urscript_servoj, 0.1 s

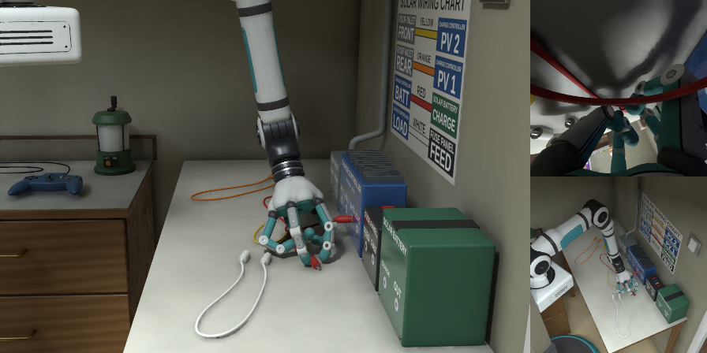R joints 4 75 93 108 -37 -21, 522 -175 5, -5 -57 -82, -6 -82 58, 41, tips 0 28 100, 26 -8 108, 17 23 147, -17 23 147, -25 -8 109. Torso joints 880. Base. Camera -28 -1052 456, 45 85 -28, 89 -46 0
servoj([0.0678, 1.3136, 1.6160, 1.8790, -0.6474, -0.3617])
rq_move(190)
set_thumb([0.000, 0.028, 0.100])
set_index([0.026, -0.008, 0.108])
set_middle([0.017, 0.023, 0.147])
set_ring([-0.017, 0.023, 0.147])
set_little([-0.025, -0.008, 0.109])
set_torso([0.880])
set_base([0.000, 0.000, 0.0000])

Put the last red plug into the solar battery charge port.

rq_move(202)
set_middle([0.012, 0.016, 0.148])
set_ring([-0.012, 0.016, 0.147])
set_base([0.000, 0.000, -0.0003])
